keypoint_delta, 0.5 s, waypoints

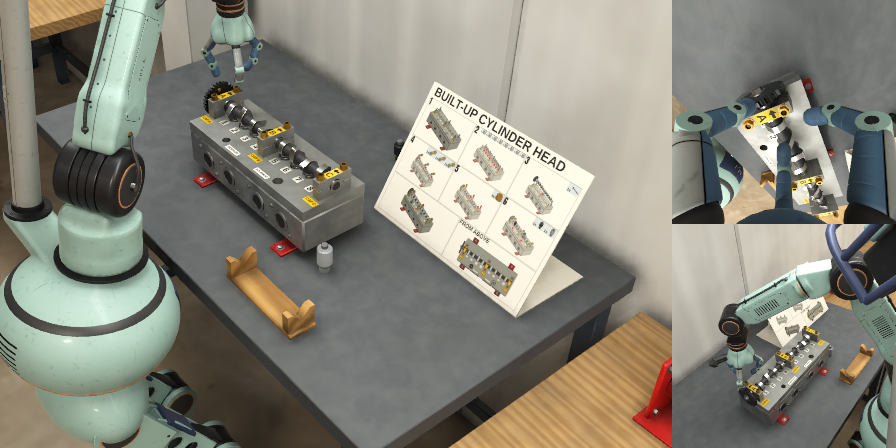R -212 955 1722, 0 100 2, 97 0 -26, 56, tips 0 -44 145, 27 16 134, -28 16 134. Base. Camera 1988, 1 62 78, 100 -1 0

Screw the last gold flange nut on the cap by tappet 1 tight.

R501503499524500477473500526t500519488i491494498m511494498
